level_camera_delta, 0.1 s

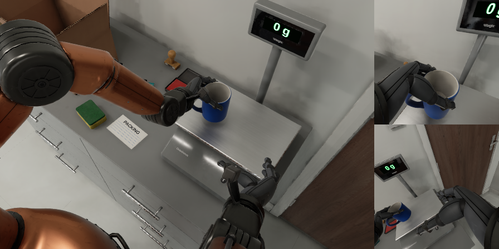R 120 528 257, -23 46 86, 96 23 14, 81, tips 13 -10 103, 18 89 104, 3 90 105, -11 90 102. L 87 636 525, 81 57 11, 13 0 -99, 73, tips 12 8 103, 18 -79 106, 3 -77 105, -11 -76 102. Camera 1705, 1 83 55, 100 -1 0

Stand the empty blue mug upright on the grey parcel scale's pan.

R500500500 L518514490500500500485t497477502i500518501m501519498r501508500
